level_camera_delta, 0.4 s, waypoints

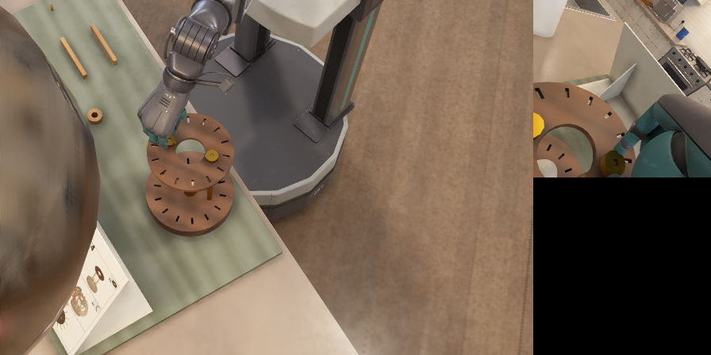R -70 1588 834, 0 100 1, -55 0 -83, 3, tips 11 31 122, 18 64 123, 6 35 81, -8 30 75, -17 32 65. Base. Camera 2761, 7 90 43, 100 -8 0

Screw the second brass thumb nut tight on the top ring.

R501499499500500500508t502495500i500505500m500500500r500500500l500500500 B500500500
